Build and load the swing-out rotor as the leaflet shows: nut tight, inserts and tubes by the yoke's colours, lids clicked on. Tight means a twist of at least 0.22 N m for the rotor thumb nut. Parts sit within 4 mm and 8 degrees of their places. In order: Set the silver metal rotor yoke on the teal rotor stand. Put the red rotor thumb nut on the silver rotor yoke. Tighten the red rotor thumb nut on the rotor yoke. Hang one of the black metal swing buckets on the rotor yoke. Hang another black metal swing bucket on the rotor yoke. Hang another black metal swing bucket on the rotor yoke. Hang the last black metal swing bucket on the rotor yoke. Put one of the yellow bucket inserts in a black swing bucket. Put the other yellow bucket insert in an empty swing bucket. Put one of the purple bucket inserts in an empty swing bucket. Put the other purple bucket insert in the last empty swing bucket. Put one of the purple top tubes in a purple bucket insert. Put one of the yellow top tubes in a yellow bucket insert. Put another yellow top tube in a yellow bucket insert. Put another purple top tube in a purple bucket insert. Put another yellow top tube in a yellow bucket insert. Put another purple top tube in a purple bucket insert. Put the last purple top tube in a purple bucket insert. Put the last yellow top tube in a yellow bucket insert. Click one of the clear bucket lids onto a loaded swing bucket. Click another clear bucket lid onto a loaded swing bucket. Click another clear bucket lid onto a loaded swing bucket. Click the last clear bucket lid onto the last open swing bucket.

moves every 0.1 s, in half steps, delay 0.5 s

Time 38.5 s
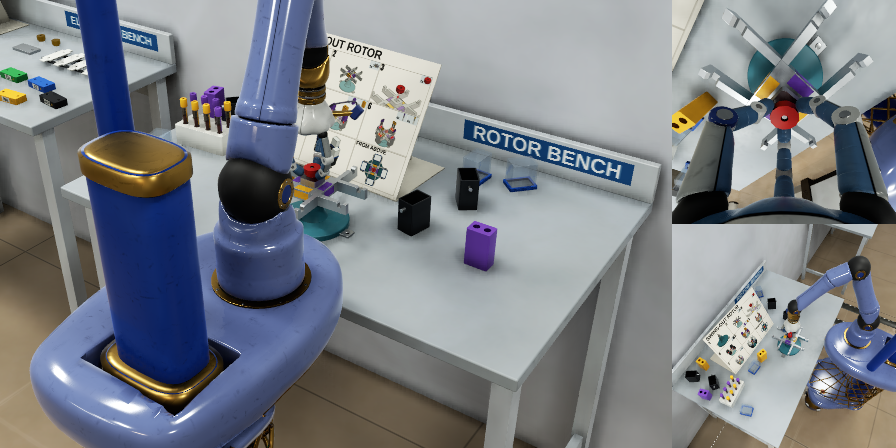C532 R486700625501600500458501409030t500479647i521512647m480512647e482581566

R500498500500608500500t500518491m524484485
R500498500500610500500
R500498500500610502500e474500504
R500500500500610502500
R500500500500608500500
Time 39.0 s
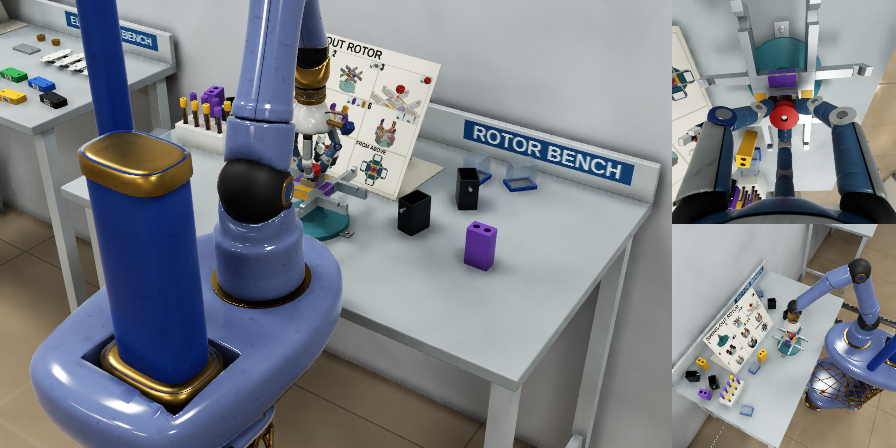C532 R486701625500600500404500473026t500479646i519511646m483511646e478581567

R500498500500610500500
R500500500500610500500
R500500500500610502500
R500500500500610502500i475488486m523484485
R500500500500608500500
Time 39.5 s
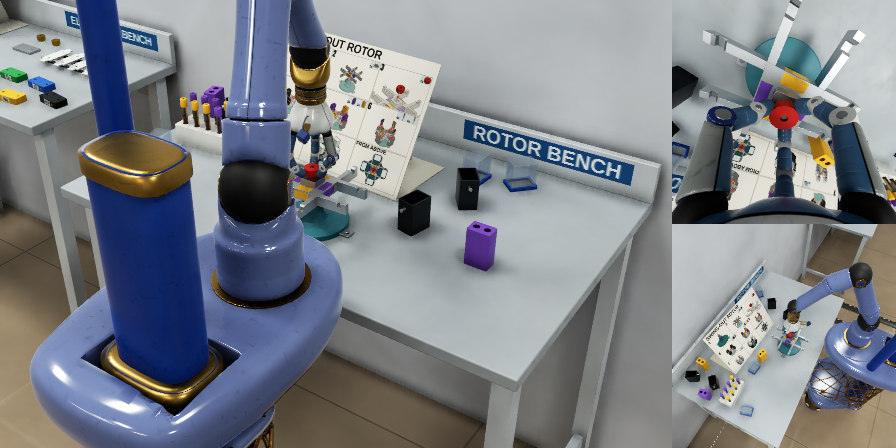C532 R486701625500600500436500576026t500479646i519510646m483511646e471581568

R498500500500610500500e471504507
R500500500500610502500
R500500500500610502500
R500500500500610500500
R498500500500608500500
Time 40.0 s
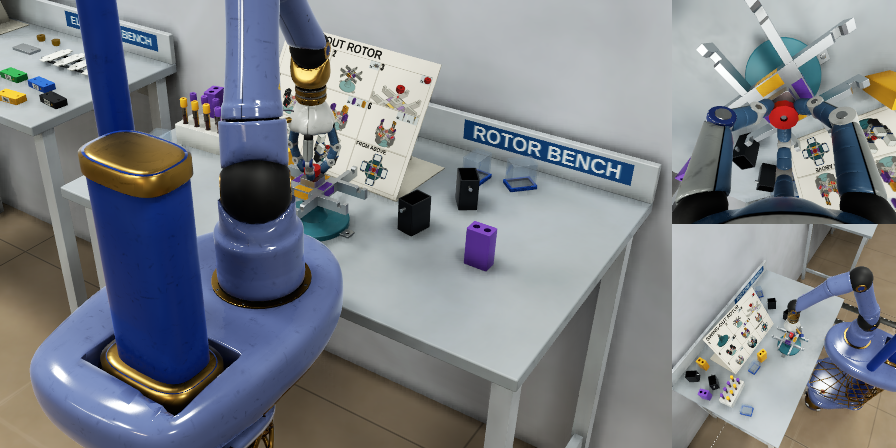C532 R486701625500600500524500597026t500479646i518511646m482511646e467581569

R498500500500610500500
R500500500500610500500e465510508
R500500500500608500500i477486486
R500500500500608500500
R500500500500608500500
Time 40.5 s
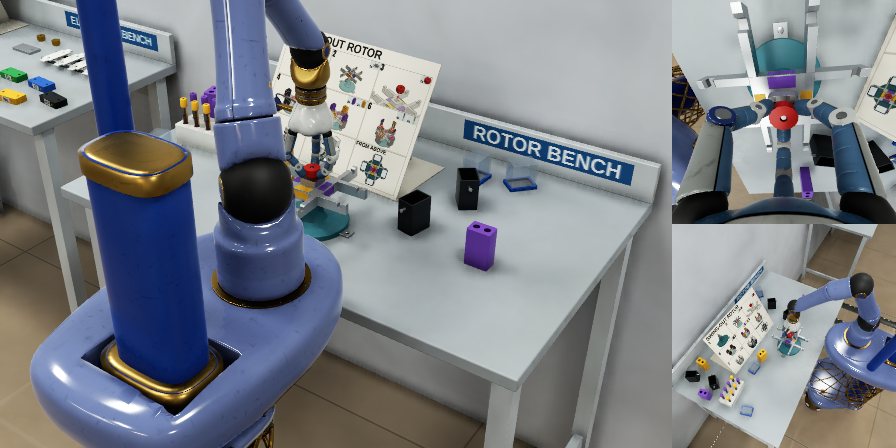C532 R486701625500600500599500517026t500479646i518511646m482510646e459583571

R498500500500608500500t500514494i483490491m517489491
R500502500500610500500t500504498i495497498m505497498e458520512
R500502500500600500500t500499500i500501500m499500500
R500500500500558500500t500499500i501501500m499500500
Rt500498500i501501500m498500500
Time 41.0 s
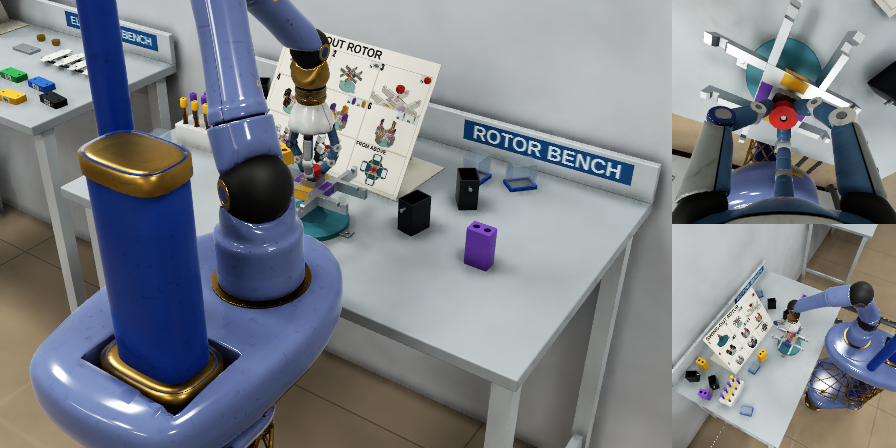C532 R486701625500600500572500430026t500479646i518511646m482510646e451585573

R500502500t500498500i501501500m498500500
Rt500494500i505503500m494502500
Rt500494500i505503500m493503499
Rm495503500
Rm498501500
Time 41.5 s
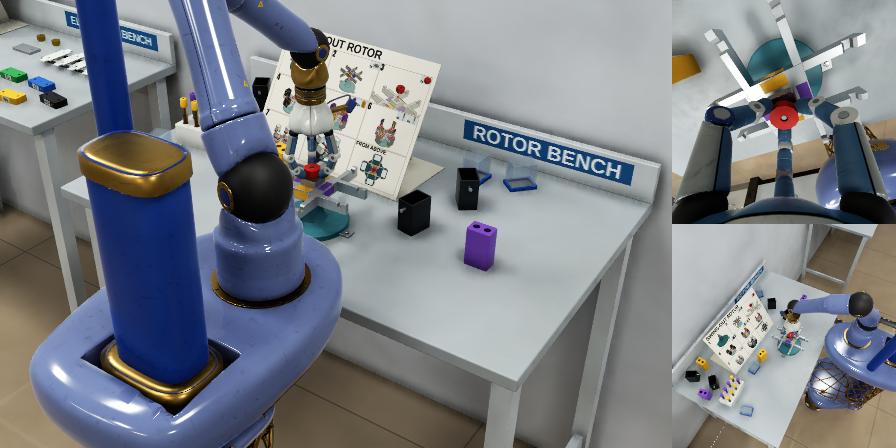C532 R486700625500600500501500400031t500477646i520512647m480512647e442589575

R500500500500468500500i501500500
R500500500500422500500i501500500
R502498500500396500500
R502498500500392500500
R500498500502390500500
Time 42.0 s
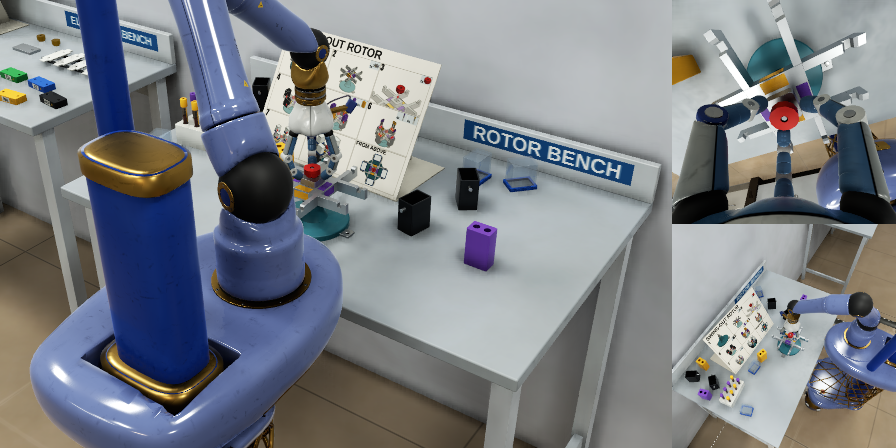C532 R486701625500600500502500400044t500470646i525515647m473515647e442589576

R500498500502392500500
R500498500500392500500
R500500500500390498500
R500500500500392500500e523494493
R500500500500392500500
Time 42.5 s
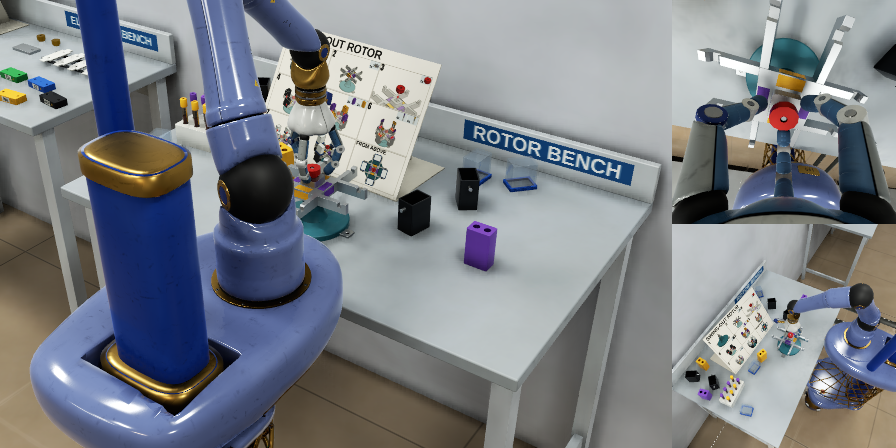C532 R486701625500600500573500432044t500470646i526515647m474515647e450586574

R500498500500390500500
R500498500500392500500
R500500500500392500500
R500500500500390500500
R500498500500392498500
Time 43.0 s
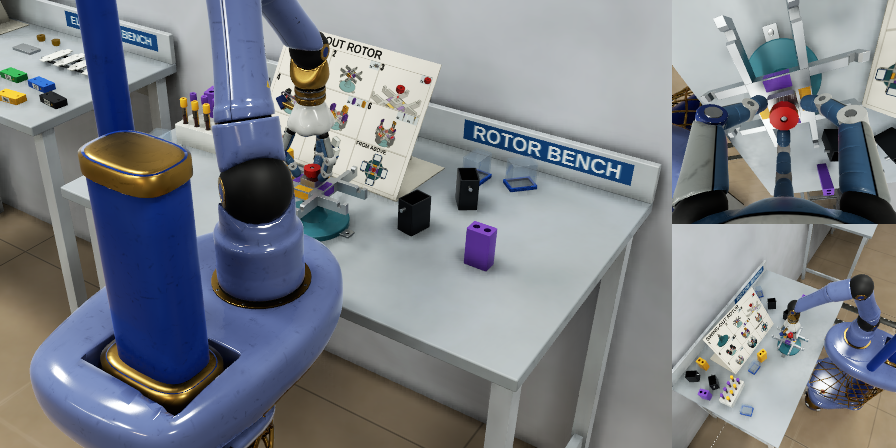C532 R486701625500600500596500530044t500470646i526515647m474515647e458583571

R500498500500392498500
R500500500500390500500
R502500500500392500500
R502500500500390500500e516498498
R500500500500390498500
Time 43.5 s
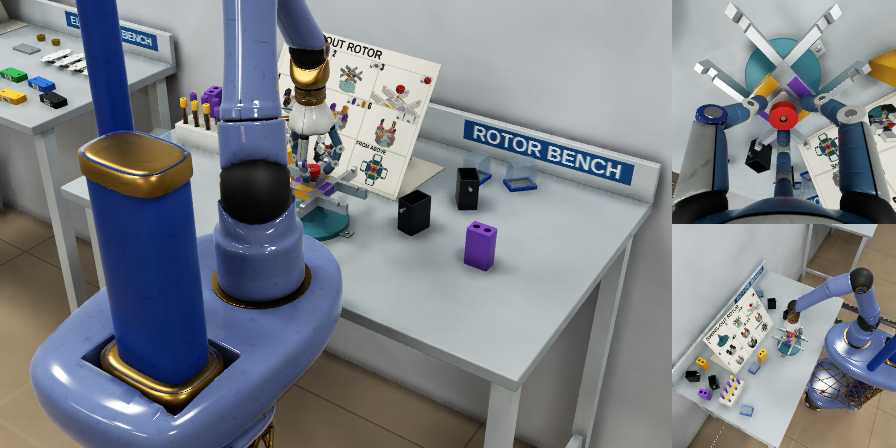C532 R486701625500600500522500598044t500470646i526515647m474515647e466582569

R498500500500392498500
R500498500500392500500
R500498500500392500500
R500500500500390498500
R500500498500392498500
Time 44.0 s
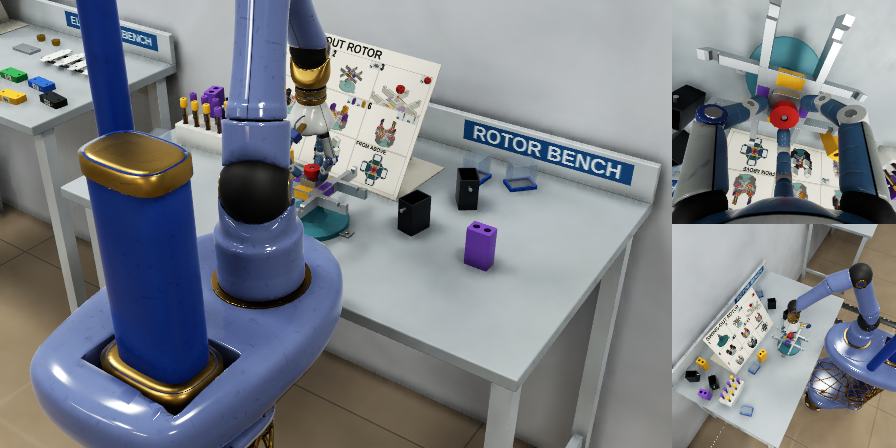C532 R486701625500600500420500560044t500470646i526515647m474515647e472581568

R500500498500390500500t500501500i499499500m501500500
R502500500500390500500t500505500i495497500m505498500
R500500500500392500500e516502496
R500498500500426500500t500504500i495497500m505497500
R500498500500470500500t500504500i495497500m505497500
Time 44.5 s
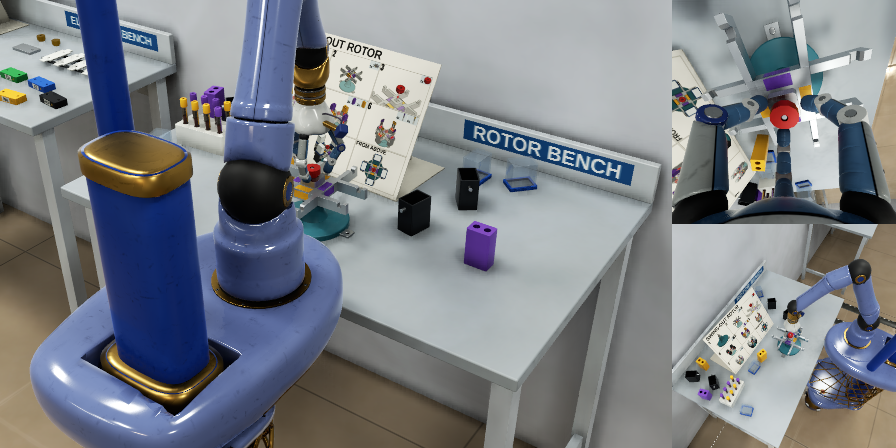C532 R486701625501600500404501470044t500470646i526515647m474515647e477581567

R500500500500494500500t500504500i495497500m505497500
Rt500504500i499499500m505497500
Rt500502499i496498498m503498498
Rt500509496i486492493m512493494
R500500500500514500500t500514494i480489489m517490490
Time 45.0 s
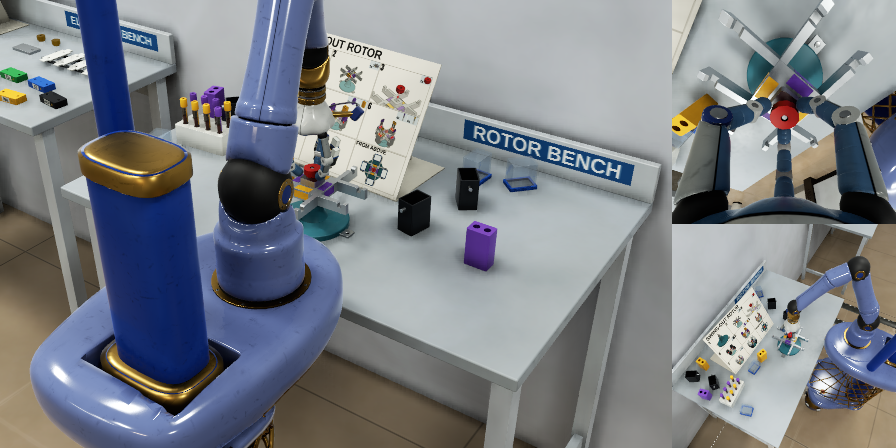C532 R486701625500600500460500408033t500475646i521512647m479512647e482581566

R500500500500556500500t500513494
R500500500500594500500i481491491
R500500500500608502500t500513494i480490490m518489490
R500500500500608502500t500515493i477489488m520487488
R500498500500608500500t500517492i475488486m522486487
R500498500500608500500m523486486
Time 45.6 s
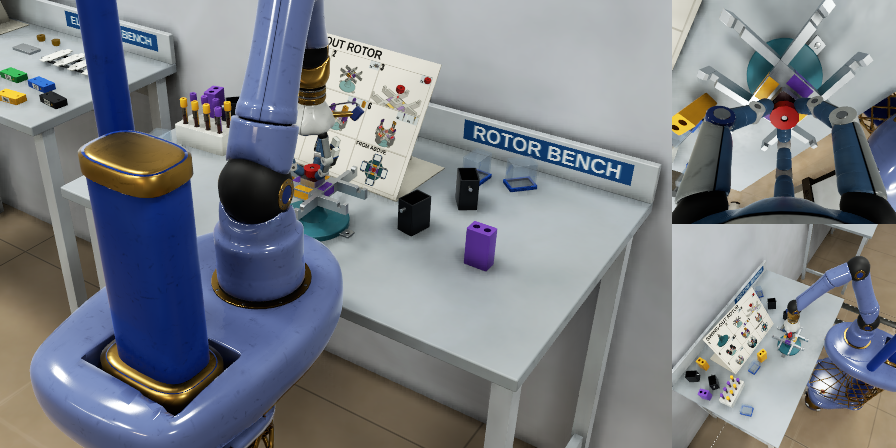C532 R486701625500600500452500412027t500479646i519510646m482511646e481581567

R500500500500610500500
R500500500500610502500
R500500500500610502500e475500506
R500500500500608500500
R498500502500608500500i475489486
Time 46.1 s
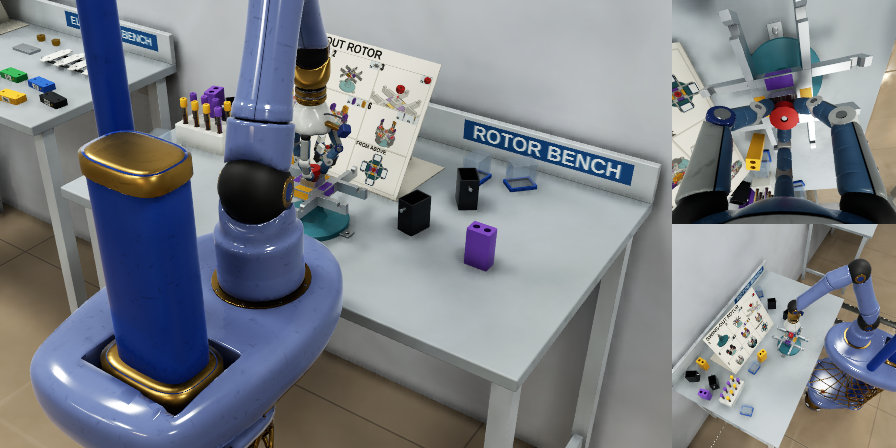C532 R486701625500600500400500495026t500479646i519509646m482511646e476581567

R500500502500610502500
R500500500500610502500
R500500500500608500500
R500500500500610500500i474490486m522486486
R500500500500610502500
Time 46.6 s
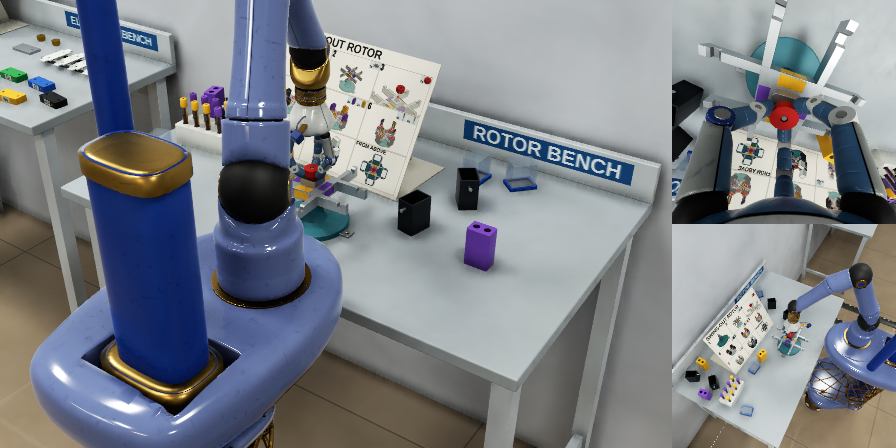C532 R486701625501600500446500584026t500479646i519509646m482511646e470581569

R500500500500610502500e471506507
R500500500500608500500
R500500500500610500500
R500500500500610500500
R500500500500608500500
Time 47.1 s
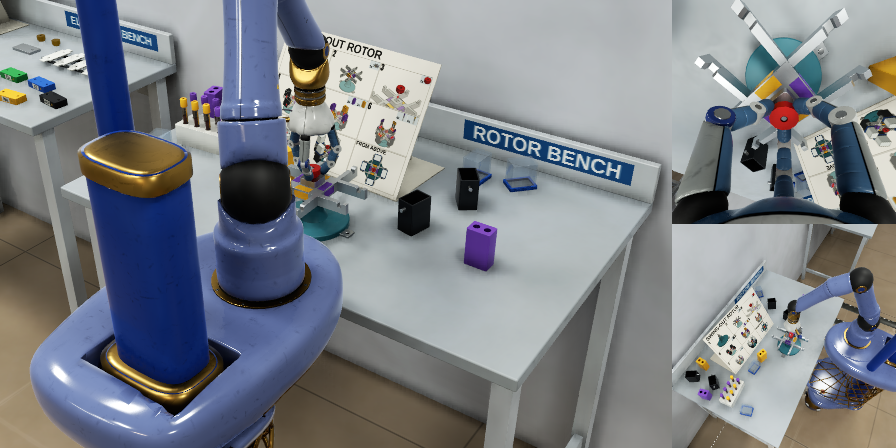C532 R486701625501600500536500593026t500479646i519509646m482511646e465581570

R500500500500608500500
R502500500500610500500
R500500498500610500500e463512510
R500502498500610500500
R500502498500608500500t500512495i483493492m516490492
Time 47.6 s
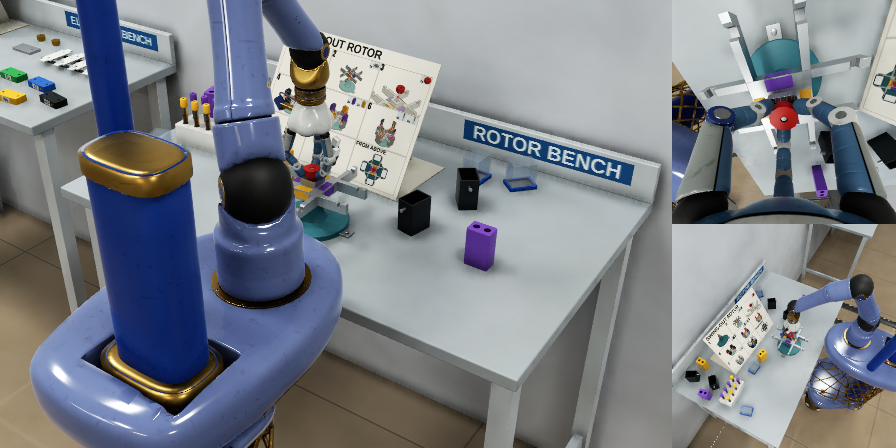C532 R486701625500600500600500504026t500479646i518510646m481510646e456584572

R500500498500608500500t500503499i496498499m504497499
R500502498500596500500t500499500i500501500m499500500
R500502500500554500500t500499500i501501500m499500500
R500502500500516500500t500498500m498501500
Rt500498500i501502500m498501500
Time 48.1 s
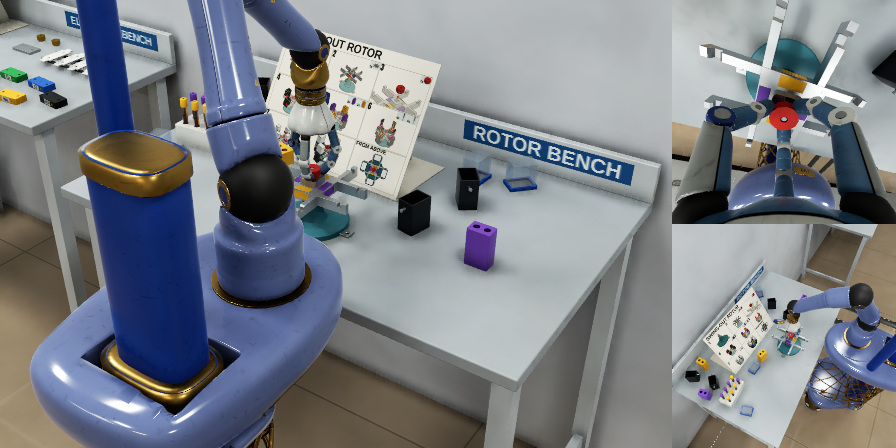C532 R486701625500600500554500416026t500479646i518510646m481510646e447587575

Rt500494500i505504500m494503500
Ri506505499
R500500500500482500500i505504500
R500500500500440500500t500498500i502502500e515492495
R500498500500404500500
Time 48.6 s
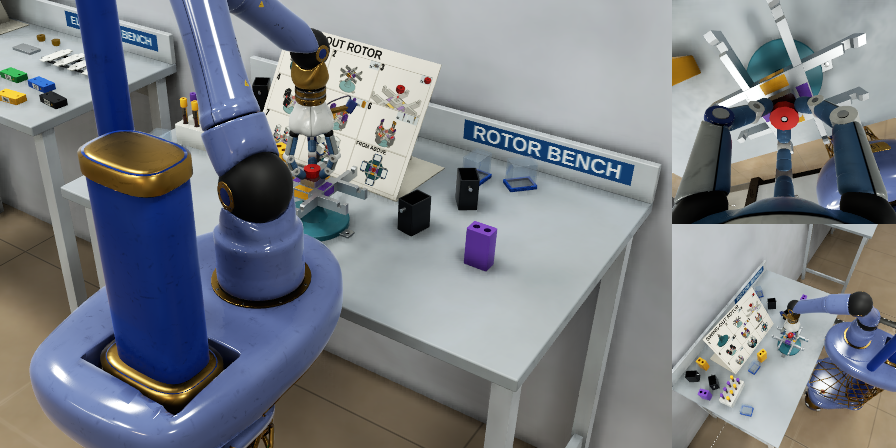C532 R486701625500600500501500400031t500476646i521510647m479512647e443589576

R500498500500392500500
R500498500500390500500
R500500500502390500500
R500500500502392500500
R500498500500390500500
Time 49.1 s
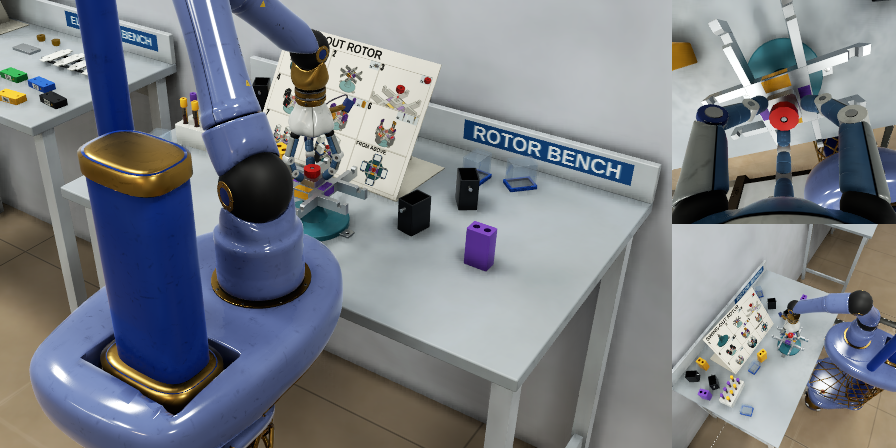C532 R486701625500600500522500402043t500471646i526515647m474515647e444589575

R500498500500392498500
R500498500500390498500
R500500500500390500500
R502500500500392500500
R502500500500392500500e520496496
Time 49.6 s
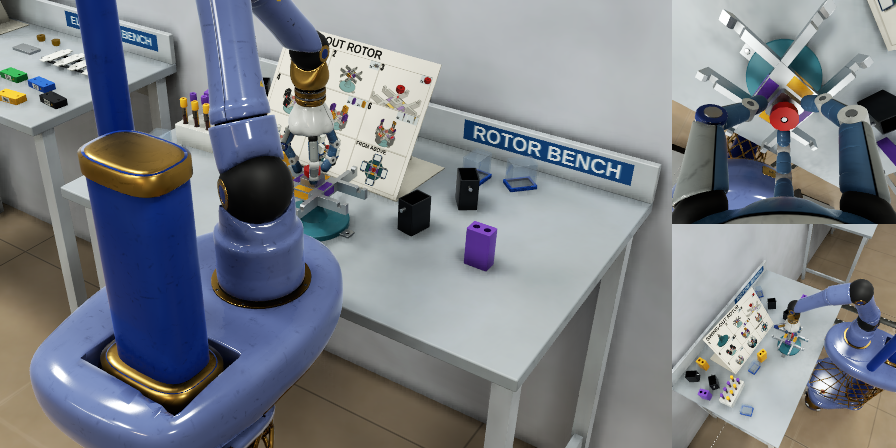C532 R486701625500600500598500480044t500470646i526515647m474515647e456584572

R500498500500392500500
R498498500500390500500
R500500500500392498500
R502500500500392498500
R500500500500392500500
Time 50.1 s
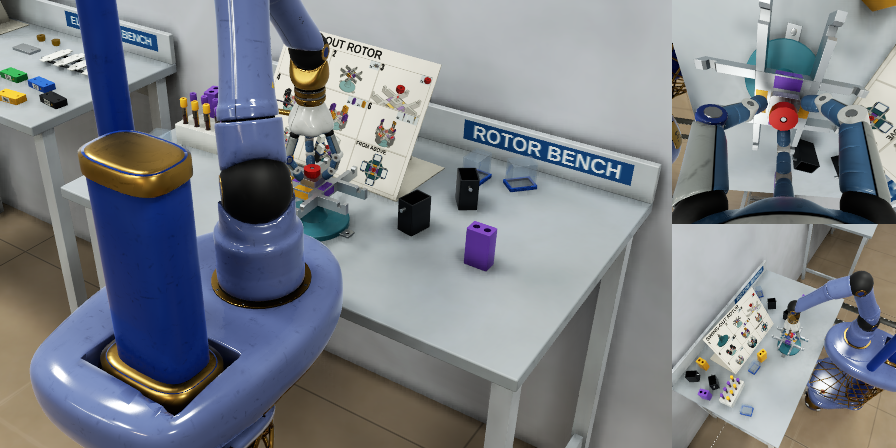C532 R486701625501600500567499575044t500470646i526515647m474515647e464582570

R500500500500390500500
R500500500500392498500
R500498500500390498500
R500498500500390500500
R500500500500390500500e516500496
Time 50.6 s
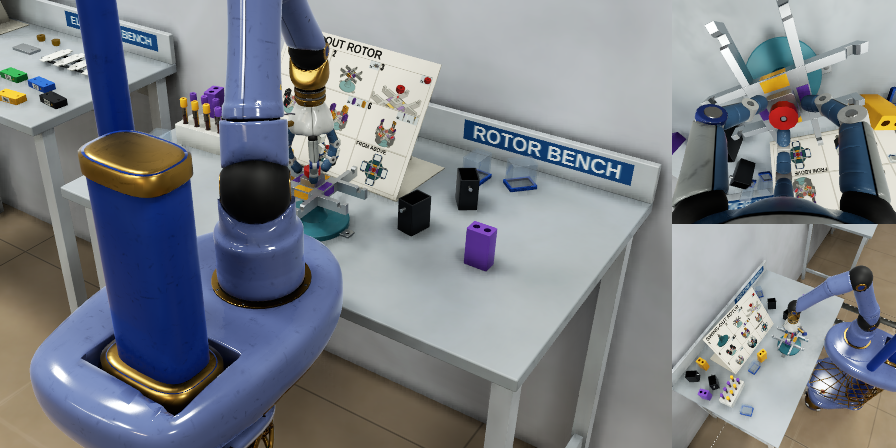C532 R486701625501600500479500598044t500470646i526515647m474515647e469581569

R500500498500392498500
R500500498500392498500
R502500500500392500500
R502500500500390500500t500504500i496498500m504498500
R500500500500390498500i496497500m505498500
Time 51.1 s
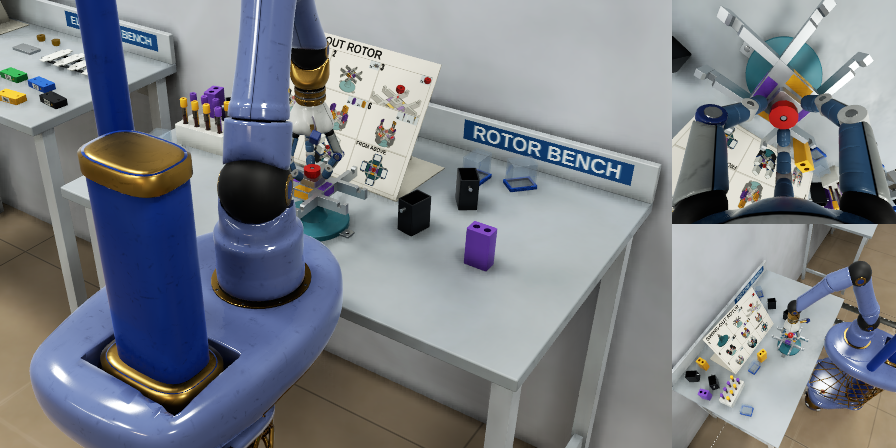C532 R486701625500600500402500520044t500470646i526515647m474515647e476581568

R500500500500408500500t500504500i496497500m505498500
R500500500500452500500t500504500i496497500m505497500
R500500498500488500500t500504500i496498500m505497500
Rt500504500i496498500m505497500
Rt500504501i495498500m500500499
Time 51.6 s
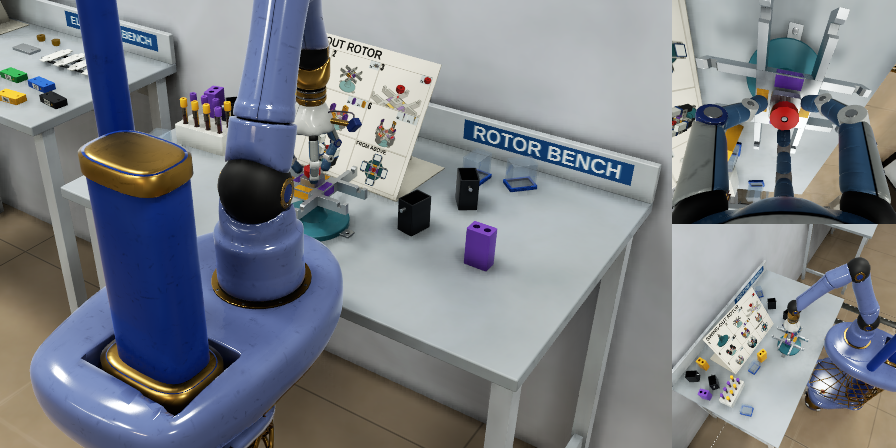C532 R486701625500600500426500432043t500471646i526515647m474514647e481581567

R502500500500518500500t500502499i496498498m505498498
R500500500500560500500t500509496i487493494m515492493
R500500500500596500500t500516492i480488488m523487487
R500500500500608502500t500518491i477488486m524486485
R500500500500608502500t500518491i476488486m524486485e472498504
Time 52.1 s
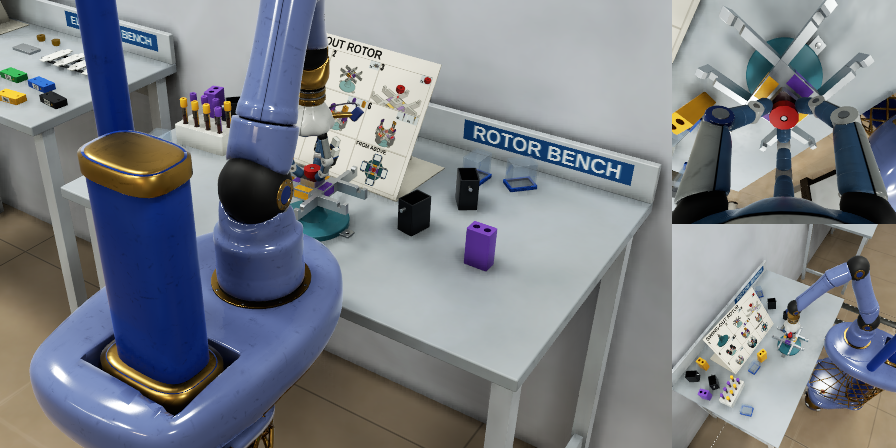C532 R486701625500600500461500408030t500477647i520511647m480511647e483582566

R502498500500610500500m523486486
R500498500500610500500
R500498498500610500500
R500498498500608500500
R500498500500610502500
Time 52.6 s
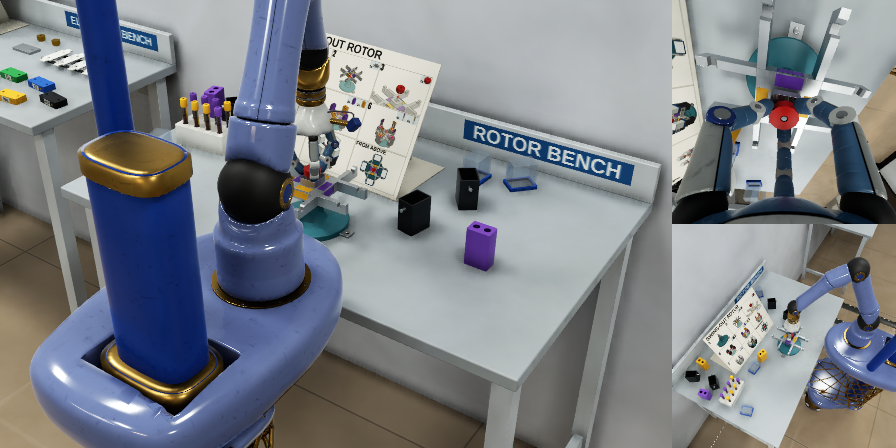C532 R486701625500600500410500457026t500479646i519510646m482510646e478581567

R500498500500610502500
R500498500500608500500
R500498500500608500500
R500498500500608502500e473502506
R500498500500610502500
